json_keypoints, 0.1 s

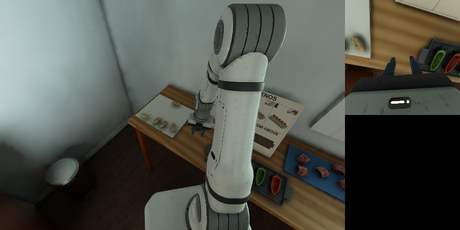R 431 -67 907, -1 0 -100, -45 -90 1, 39. Base. Head -9 48. Camera 1 137 1568, 65 -11 -75, -16 -99 0
{"arm": {"points": [431.7, -66.2, 1027.3, 444.1, -40.4, 907.1, 417.9, -93.1, 907.5]}, "base": [0.0, 0.0, 0.000], "head": [-0.160, 0.846]}

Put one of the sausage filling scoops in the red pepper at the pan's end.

{"arm": {"points": [476.5, -20.9, 1027.1, 487.5, 7.0, 907.2, 466.5, -48.0, 907.0]}}
